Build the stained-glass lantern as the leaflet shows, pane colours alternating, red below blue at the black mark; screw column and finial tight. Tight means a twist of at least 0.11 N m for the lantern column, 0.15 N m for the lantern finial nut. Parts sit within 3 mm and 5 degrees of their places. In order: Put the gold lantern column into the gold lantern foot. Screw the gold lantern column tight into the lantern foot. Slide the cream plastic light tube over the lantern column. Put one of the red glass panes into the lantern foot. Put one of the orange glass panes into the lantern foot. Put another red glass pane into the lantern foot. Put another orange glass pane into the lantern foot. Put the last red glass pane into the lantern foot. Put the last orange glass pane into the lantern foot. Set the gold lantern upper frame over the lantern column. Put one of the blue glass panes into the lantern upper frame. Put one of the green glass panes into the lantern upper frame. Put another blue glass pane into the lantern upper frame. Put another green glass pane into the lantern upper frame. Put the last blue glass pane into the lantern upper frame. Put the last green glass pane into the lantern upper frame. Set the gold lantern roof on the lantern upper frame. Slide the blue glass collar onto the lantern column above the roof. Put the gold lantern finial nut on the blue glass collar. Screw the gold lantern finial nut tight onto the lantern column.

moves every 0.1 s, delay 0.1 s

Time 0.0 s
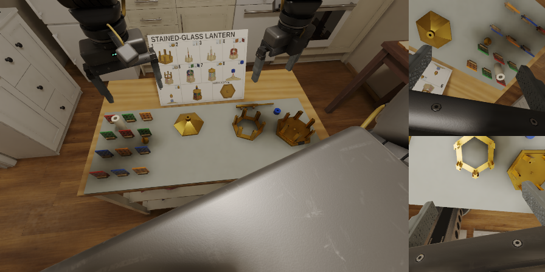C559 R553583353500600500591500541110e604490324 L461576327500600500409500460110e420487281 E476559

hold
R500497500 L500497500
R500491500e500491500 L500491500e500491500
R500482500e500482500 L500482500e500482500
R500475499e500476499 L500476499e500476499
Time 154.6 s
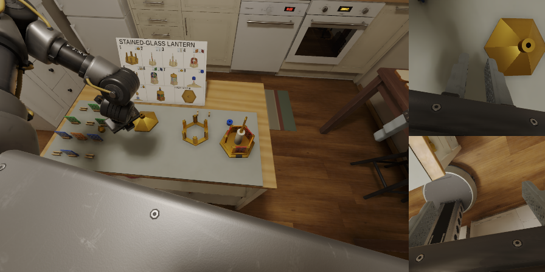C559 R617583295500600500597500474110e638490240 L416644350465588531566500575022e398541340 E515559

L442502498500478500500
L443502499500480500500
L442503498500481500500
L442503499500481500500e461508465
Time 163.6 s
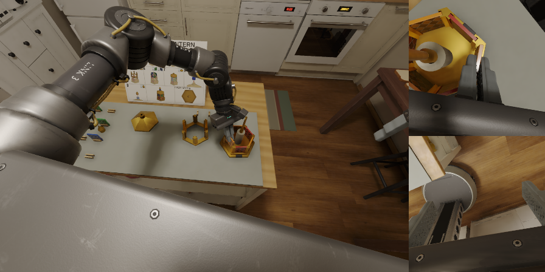C559 R617583295500600500597500474110e638490240 L530650334523588460413500450004e460557349 E515559

L500517500
L500510500
hold
L500501500500500500514
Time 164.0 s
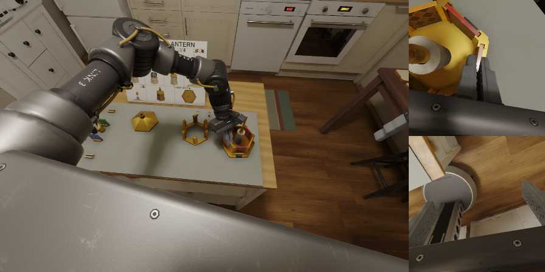C559 R617583295500600500597500474110e638490241 L530656334524588460413500450004e461560348 E515559

L500500500500500500511
hold
L500500500
hold
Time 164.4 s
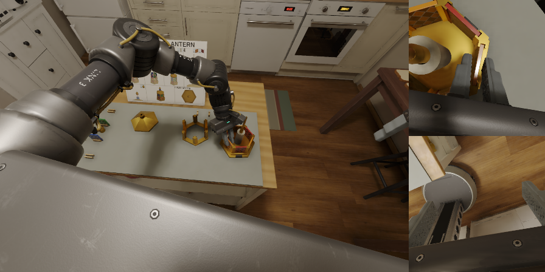C559 R617583295500600500597500474110e638490240 L530656334524588460413500450015e461560348 E515559

hold
hold
L500491500
L499480500500499500500
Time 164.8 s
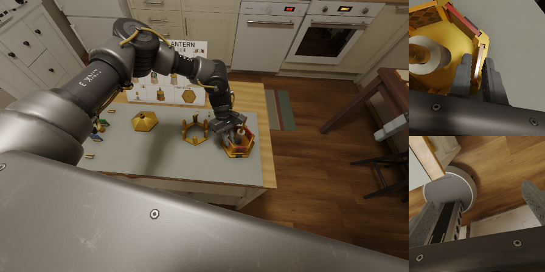C559 R617583295500600500597500474110e638490240 L530653334524588460413500450015e461560348 E515559

L494469501500492500500
L486464502500484500519
L474467505500476500500
L464475507499470500500
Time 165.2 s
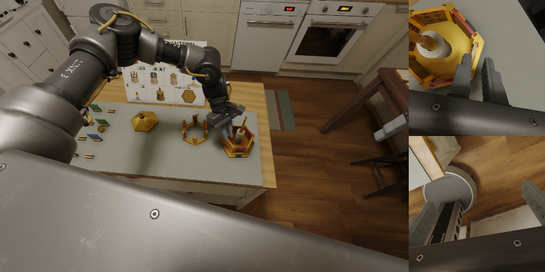C559 R617583295500600500597500474110e638490241 L524641335531589466425500433023e446553351 E515559

L459485508499467500500
L458494508500467500500
L458503508500467500500
L458511508500467500500
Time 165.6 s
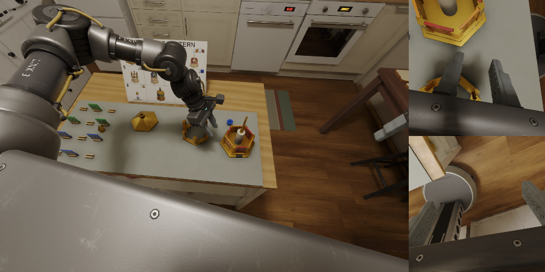C559 R617583295500600500597500474110e638490240 L507638339543589484465500407034e419555348 E515559

L464520507500471500500e458515486
L471526506500476500500
L483524504500484500500
L493518502500491500500
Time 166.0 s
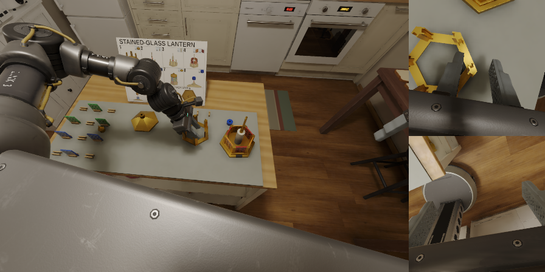C559 R617583295500600500597500474110e638490240 L495647341547589500499500400034e406562343 E515559

L499508501500496500500
hold
hold
hold
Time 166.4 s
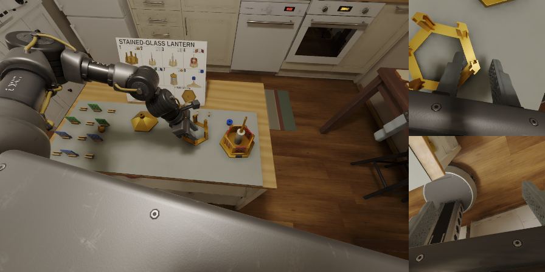C559 R617583295500600500597500474110e638490240 L495649342547589501502500400034e405563343 E515559

L500508500
L501516499
L501523499
L500524500
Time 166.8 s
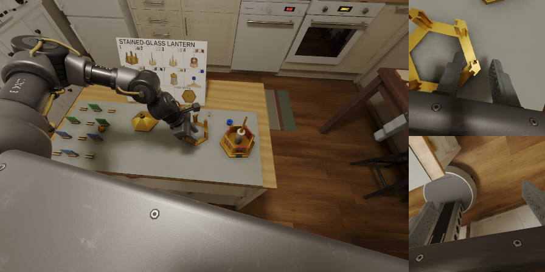C559 R617583295500600500597500474110e638490240 L495656341546589501502500400034e406567343 E515559

L499522499
L499518499
L500512500
L500506500
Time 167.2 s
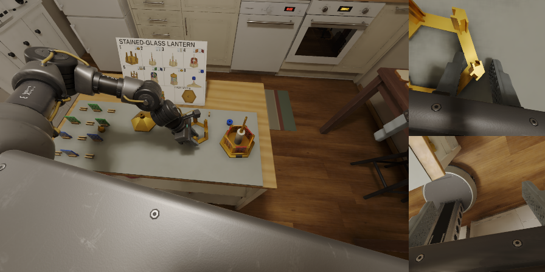C559 R617583295500600500597500474110e638490240 L495662341547589501502500400034e407573342 E515559

L500502500
L500501500
L500500500500500500466
hold
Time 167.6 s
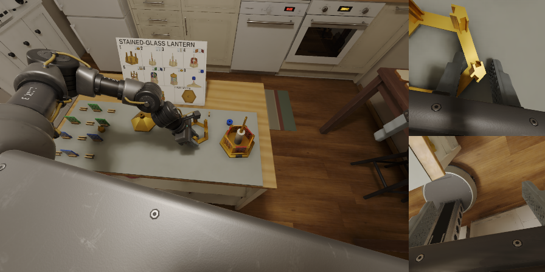C559 R617583295500600500597500474110e638490240 L495663341546589501502500400033e407573342 E515559

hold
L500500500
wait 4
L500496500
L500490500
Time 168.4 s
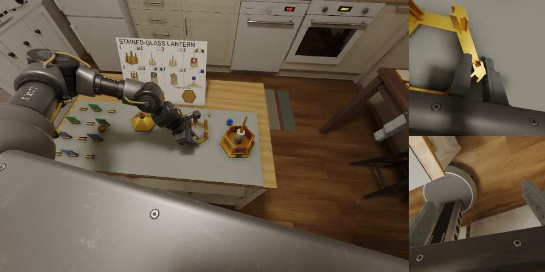C559 R617583295500600500597500474110e638490240 L495663341546589501502500400014e407573342 E515559

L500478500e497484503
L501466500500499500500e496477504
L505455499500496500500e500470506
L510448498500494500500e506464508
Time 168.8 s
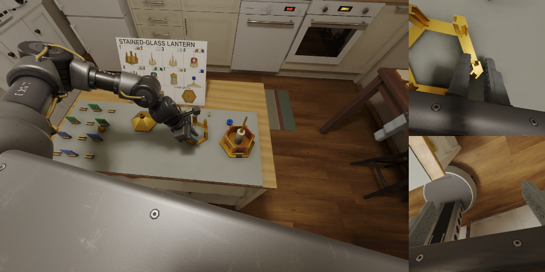C559 R617583295500600500597500474110e638490240 L495652341547588502504500400017e406564343 E515559

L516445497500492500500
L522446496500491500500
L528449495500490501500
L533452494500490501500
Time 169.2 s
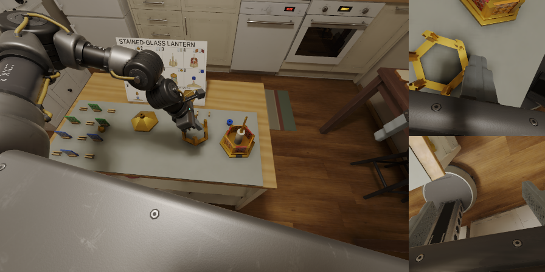C559 R617583295500600500597500474110e638490240 L502630340547588508515500401000e414549347 E515559

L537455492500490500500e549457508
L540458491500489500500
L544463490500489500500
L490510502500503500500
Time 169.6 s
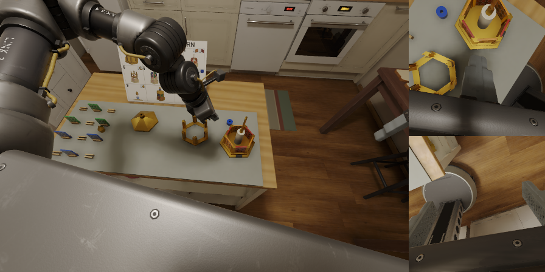C559 R617583295500600500597500474110e638490240 L518612337545588515530501405000e436532349 E515559

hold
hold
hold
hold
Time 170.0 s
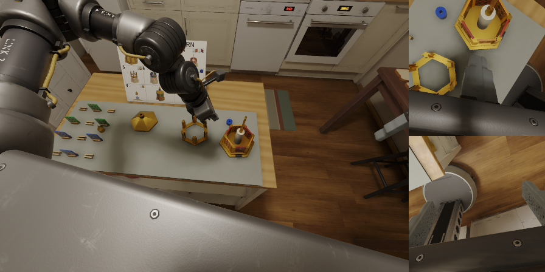C559 R617583295500600500597500474110e639489240 L514616338546588512526500403000e427538349 E515559

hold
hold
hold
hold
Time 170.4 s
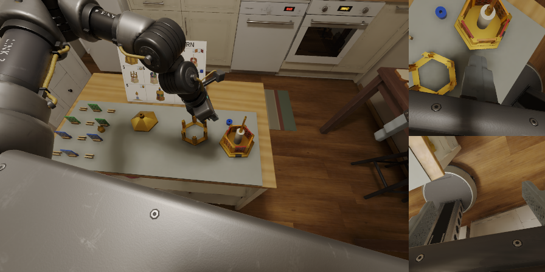C559 R616583295500600500597500474110e637490241 L513616338545588512526501403000e425539350 E515559

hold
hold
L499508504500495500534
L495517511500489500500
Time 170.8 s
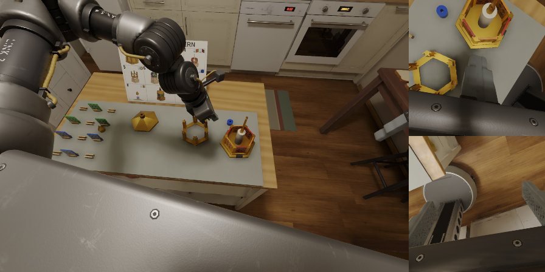C559 R617583295500600500597500474110e638490240 L513617338545588513526500403000e426539349 E515559

L492529516500480500500
L491536518500472500500e518518504
L491540516500467500500
L493540515500466500500
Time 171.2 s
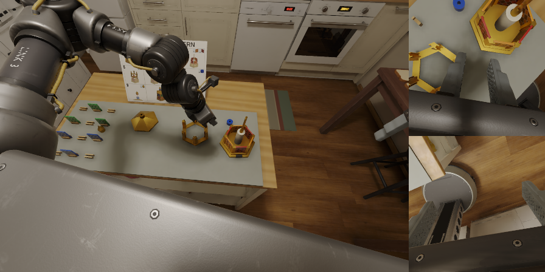C559 R617583295500600500597500474110e638489240 L510629344539588526555500416034e432547350 E515559

L493540512500468500500
L493539511501472500500
L494530507501480500500
L496520504500488500500
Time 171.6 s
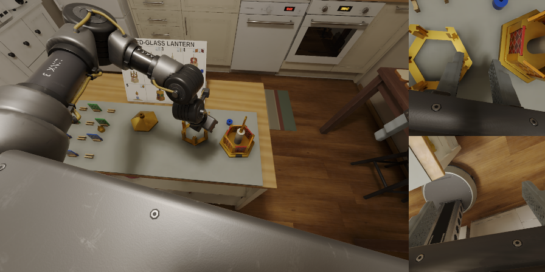C559 R617583295500600500597500474110e638489240 L507646350524588540586500448034e442558351 E515559

L498510502500494500500
hold
hold
hold
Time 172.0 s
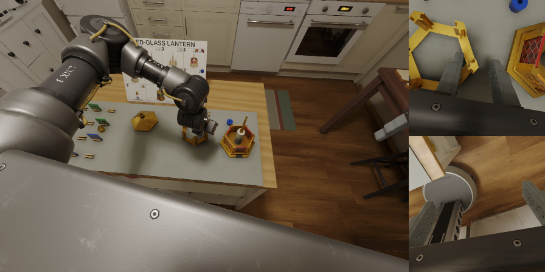C559 R617583295500600500597500474110e638489240 L506649350522588541588500453034e444560351 E515559

hold
L500507500
L500515501
L499522501
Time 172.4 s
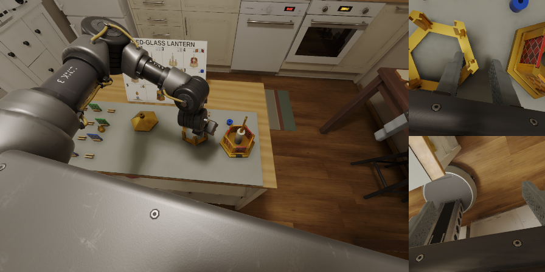C559 R617583295500600500597500474110e638490240 L507652350522588541588500453034e443562350 E515559

L499524501
L499522500e499514497
L500517500501500500500e499511499
L500511499
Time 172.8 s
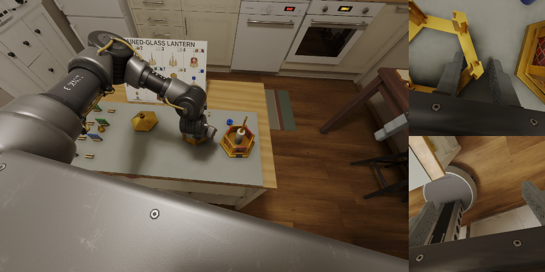C559 R617583295500600500597500474110e638490240 L506661351522588541588500453034e443569349 E515559

L500506499
L500503499
L500501500
hold
